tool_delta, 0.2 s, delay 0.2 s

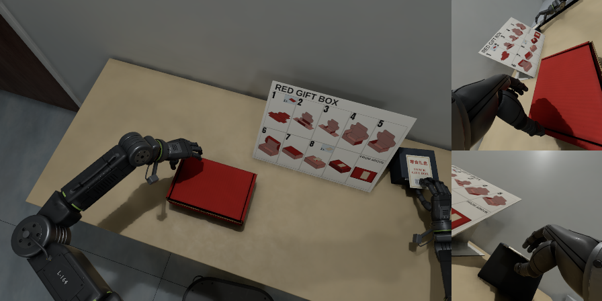R 626 949 278, -12 52 85, 5 -85 53, 32, tips 13 17 105, 18 62 106, 3 62 106, -11 62 103, -23 64 92. L -120 882 337, 8 100 2, -92 8 -38, 72, tips 12 3 105, 18 -81 106, 4 -82 105, -11 -82 102, -23 -82 89. Base. Camera 1027, 0 92 39, 100 0 0

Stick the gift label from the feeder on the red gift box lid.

R500500500500500500484t499509500i500491500m500491500r500491500l499493500 L500500500500500500499t500500500i500500500m500500500r500500500l500501500 B500500500
